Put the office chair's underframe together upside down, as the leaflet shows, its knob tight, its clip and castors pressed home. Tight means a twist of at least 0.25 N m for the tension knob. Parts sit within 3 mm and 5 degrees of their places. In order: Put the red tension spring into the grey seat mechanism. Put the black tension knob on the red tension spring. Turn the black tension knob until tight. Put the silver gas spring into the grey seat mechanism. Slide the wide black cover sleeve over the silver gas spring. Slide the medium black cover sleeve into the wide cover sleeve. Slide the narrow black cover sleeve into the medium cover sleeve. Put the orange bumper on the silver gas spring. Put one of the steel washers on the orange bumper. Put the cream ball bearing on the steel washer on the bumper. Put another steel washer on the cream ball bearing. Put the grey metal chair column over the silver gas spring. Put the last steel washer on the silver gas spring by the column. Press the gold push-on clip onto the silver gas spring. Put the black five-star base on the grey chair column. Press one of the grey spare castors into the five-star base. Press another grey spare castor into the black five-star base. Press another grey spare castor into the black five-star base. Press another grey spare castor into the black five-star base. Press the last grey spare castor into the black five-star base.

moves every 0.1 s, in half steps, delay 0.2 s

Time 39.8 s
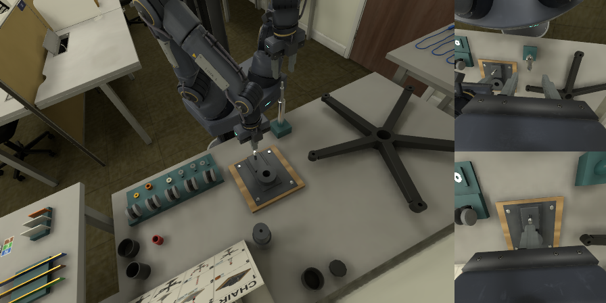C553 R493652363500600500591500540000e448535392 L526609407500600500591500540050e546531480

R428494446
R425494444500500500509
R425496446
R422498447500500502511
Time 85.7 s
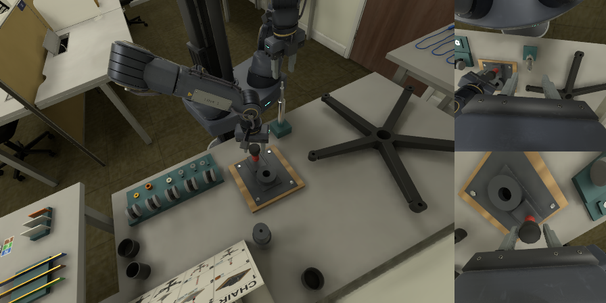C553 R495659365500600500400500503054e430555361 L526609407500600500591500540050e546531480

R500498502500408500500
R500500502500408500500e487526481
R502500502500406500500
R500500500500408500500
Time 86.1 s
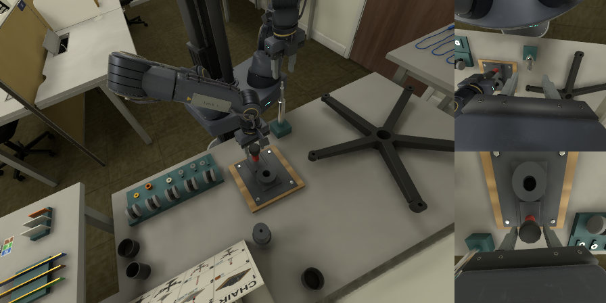C553 R495658365500600500422500438054e428560358 L526609407500600500591500540050e546531480

R500500500500408500500
R500500502500424500500e489524484
R500498502500444500500
R500498502500470500500
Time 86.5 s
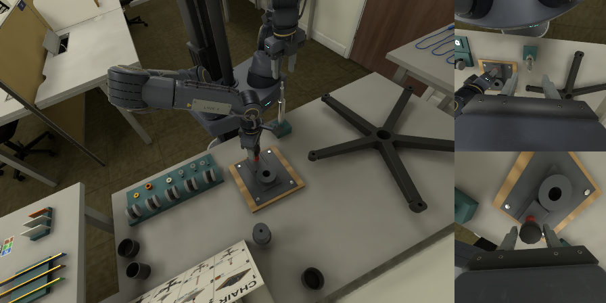C553 R495659365500600500469500405054e426564356 L526609407500600500591500540050e546531480

hold
hold
R500500502500502498497
hold
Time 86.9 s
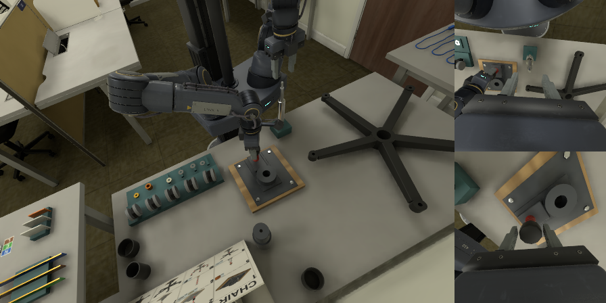C553 R495659365500600500488500401054e425566354 L526609407500600500591500540050e546531480

R500498502498500500497
R500498502498500502497
R500498502500500500497
hold
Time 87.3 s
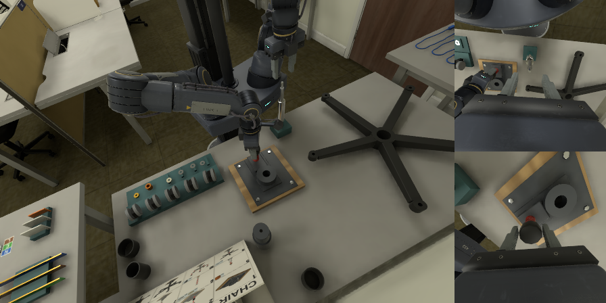C553 R495659365500600500488500401051e425566354 L526609407500600500591500540050e546531480

R500498502500500500497
R500498502500500500497
R500500502500500500497
R500500502500500500497
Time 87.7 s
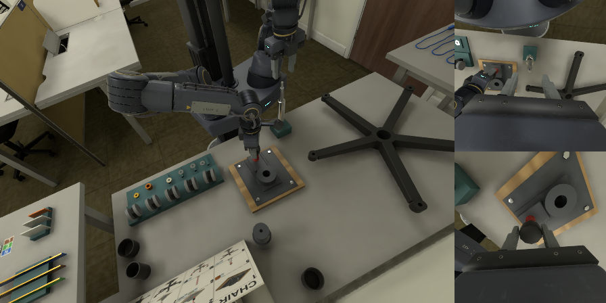C553 R495659365500600500488500401045e425566354 L526609407500600500591500540050e546531480

R499500504500500500497
R499500504500500500497
R499500504500500500497
R499500504500500500497
R499500504500500500497
R499500504500500500497
R499500504500500500497
R499500504500500500497
R499500504500500500497
R499500504500500500497
R499500504500500500497
R499500504500502500497
R499502504500524500497
R499502504500550500497
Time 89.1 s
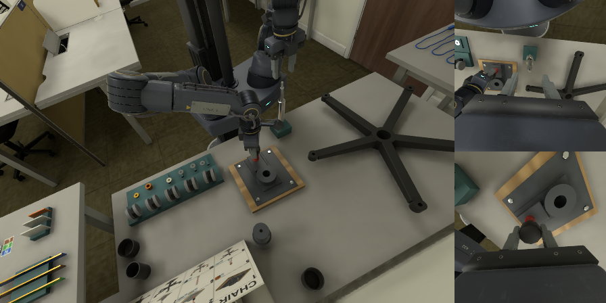C553 R495659365501600500487500401043e425566354 L526609407500600500591500540050e546531480

R500502502500572500497
R502502502500588500500e512482510
R500502502500592500497
R500502502500594500497
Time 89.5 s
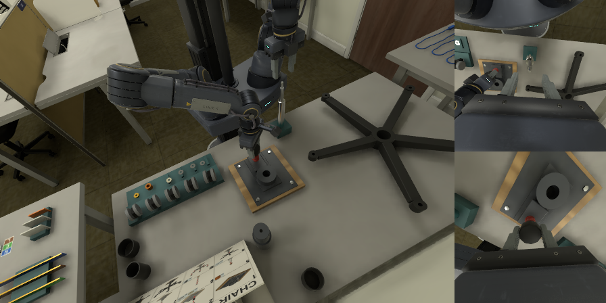C553 R495659365500600500442500419043e427562357 L526609407500600500591500540050e546531480

R500502502500594500500
R500502502500596500497
R500500502500596500497e512484512
R500500500500594500500
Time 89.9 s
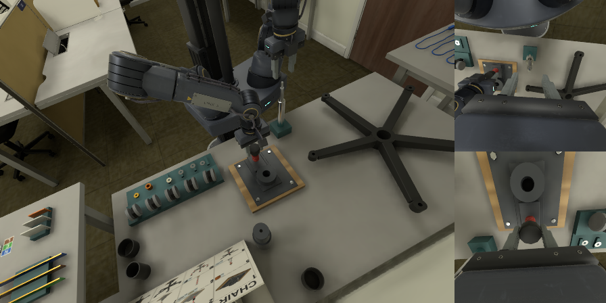C553 R495659365500600499403500475043e430557360 L526609407500600500591500540050e546531480

R500500500500596500497
R500500500500596500500
R500500500500596500500
R498500500500592500500
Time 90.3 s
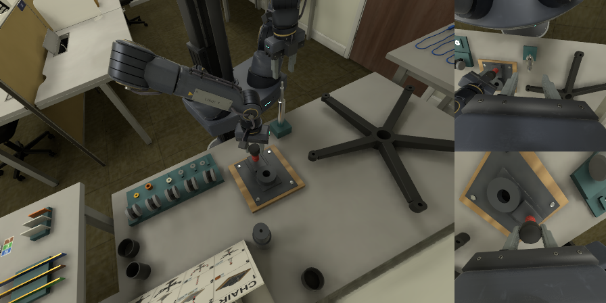C553 R495659365500600500410500545043e432553364 L526609407500600500591500540050e546531480

R498500500500592500500
R498500502500592500500e510488512
R498500502500592500500
R498500502500594500500
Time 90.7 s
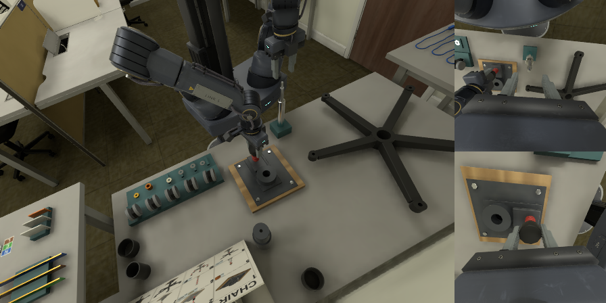C553 R495659365500600500459500591043e435550367 L526609407500600500591500540050e546531480

R498500502500594500500
R497500504500596500500
R497500504500594500500
R497500504500594500500e510492510
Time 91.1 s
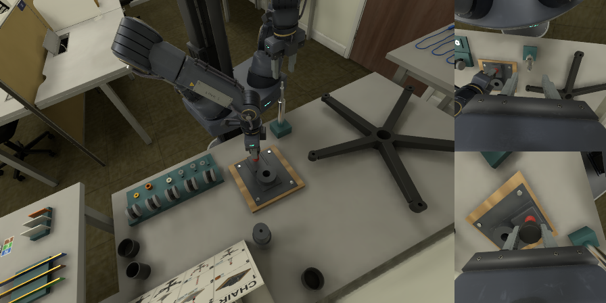C553 R495659365501600500528500596043e438546370 L526609407500600500591500540050e546531480

R497500504500594500500
R497500504502594500500
R497500506502594500500
R497500506500592500500
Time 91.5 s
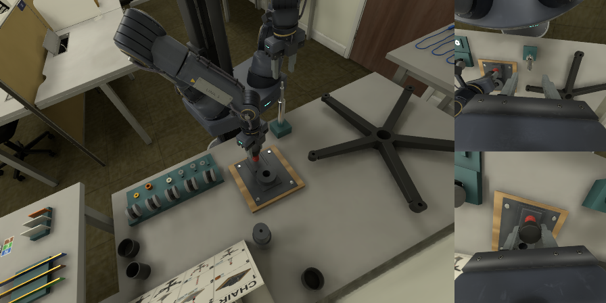C553 R495659365500600500584500555043e440544373 L526609407500600500591500540050e546531480

R497498506500592500500
R497498506502592500500
R499498506502594500500
R499498506502592500500e509494508
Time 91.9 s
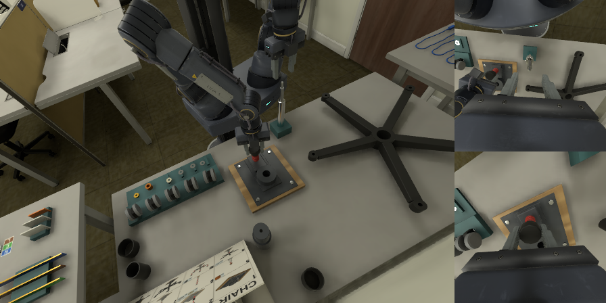C553 R495659365500600499599500488043e443542377 L526609407500600500591500540050e546531480

R499500506500596500500
R499500506500590500500
R499498504500576500500
R499498504500554498500
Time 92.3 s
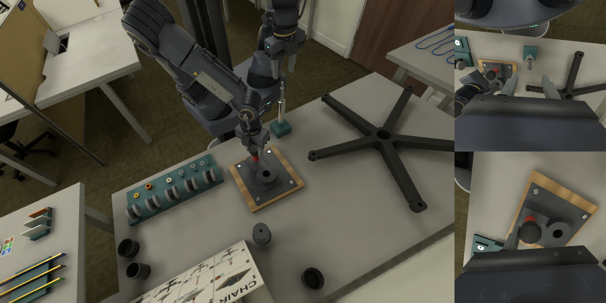C553 R495659365500600499575500434043e445541378 L526609407500600500591500540050e546531480

R499498504500530498500
hold
hold
hold
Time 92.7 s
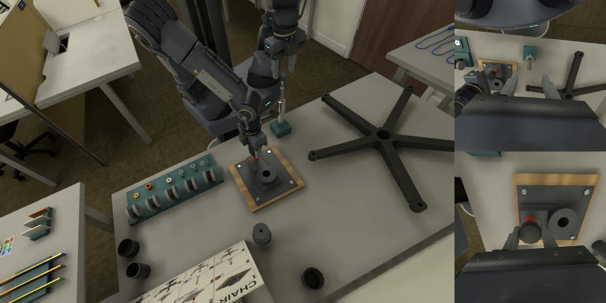C553 R495659365500600500548500412043e447540380 L526609407500600500591500540050e546531480

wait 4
R499498504500500500515
R499498504500500500511
hold
R500498502500498500500
hold
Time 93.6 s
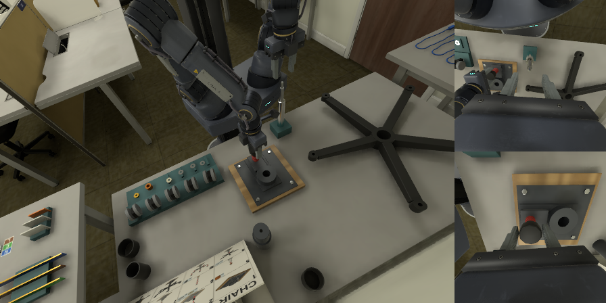C553 R495659365500600500548500412054e447540380 L526609407500600500591500540050e546531480

hold
R500500502500498500500
R500500502500478500500
R500498502500452500500
R500498502500430500500
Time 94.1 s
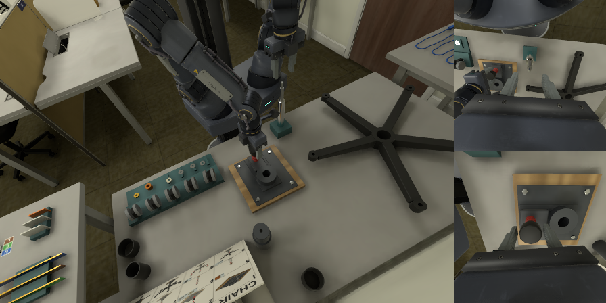C553 R495659365500600500550500413054e447540380 L526609407500600500591500540050e546531480

R500498502500414500500
R500500502498408500500
R500500502498408500500e485512483
R500500502500406500500
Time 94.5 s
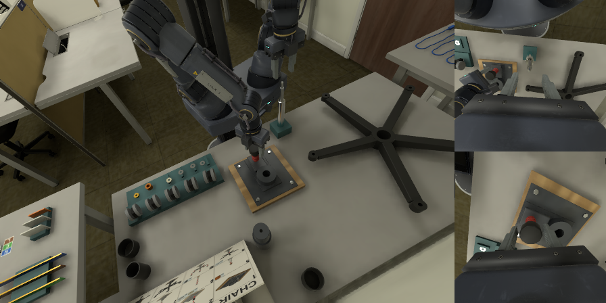C553 R495659365500600500588500453054e445541378 L526609407500600500591500540050e546531480

R500498500500406500500
R500498500500408500500
R500500502500406502500
R500500502500406500500
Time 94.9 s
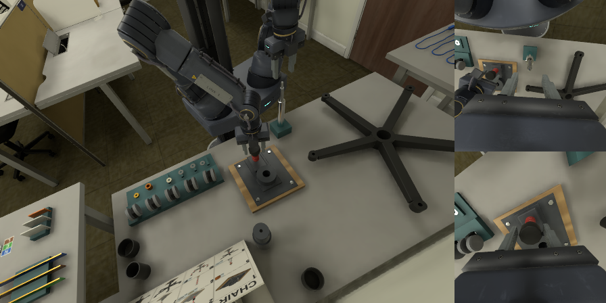C553 R495659365500600500598500520054e441543374 L526609407500600500591500540050e546531480

R500498502500406500500
R500498502500408500500e487514481
R500500502500408500500
R500500500498408500500
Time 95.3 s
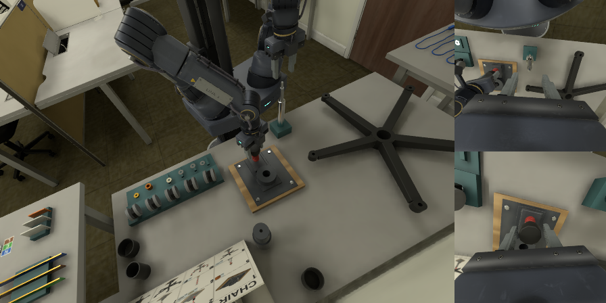C553 R495659365500600500561500579054e439546371 L526609407500600500591500540050e546531480

R500500502498406500500
R500498502500406500500
R498498502500408500500
R498498502500406500500e485518481
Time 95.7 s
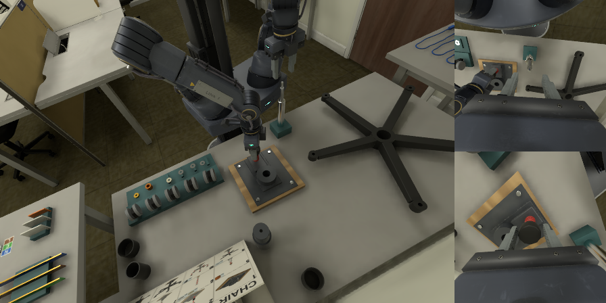C553 R495659365500600500497500600054e436548368 L526609407500600500591500540050e546531480

R500498502500408502500
R502500500498406500500
R502500500498406500500
R500498502500408500500
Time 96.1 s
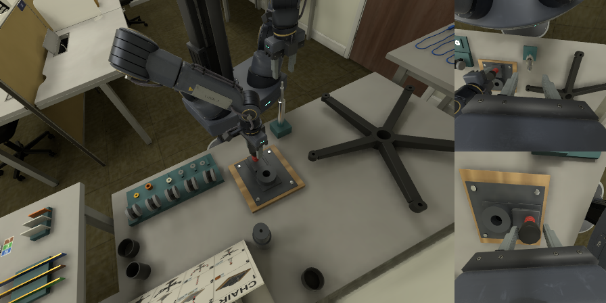C553 R495659365500600500433500574054e434552365 L526609407500600500591500540050e546531480

R500498502500406500500e483524483
R500498502500408500500
R498500502500406500500
R498500502500406500500
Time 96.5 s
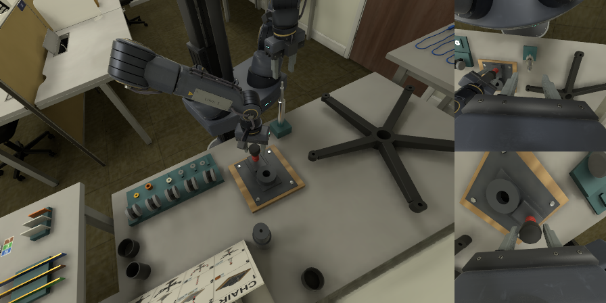C553 R495659365500600500401500513054e430556361 L526609407500600500591500541050e546531481

R500500502500408500500
R500498502500408500500e489524480
R500498502498408500500
R500500502498406500500
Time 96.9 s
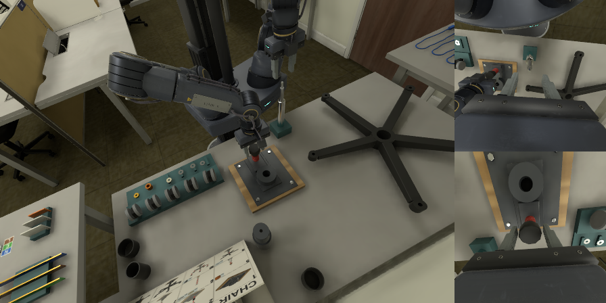C553 R495659365500600500411500454054e429559359 L526609407500600500591500540050e546531481

R502500502500410500500e489528484
R500498502500424500500
R498498502500442500500
R500498502500468500500
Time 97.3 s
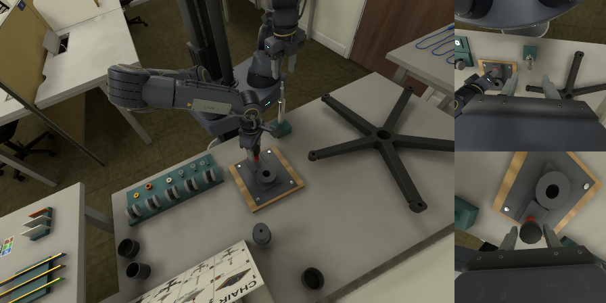C553 R495659365500600500468500405054e425565355 L526609407500600500591500541050e546531481

R500500502
hold
hold
R500498502500500500497
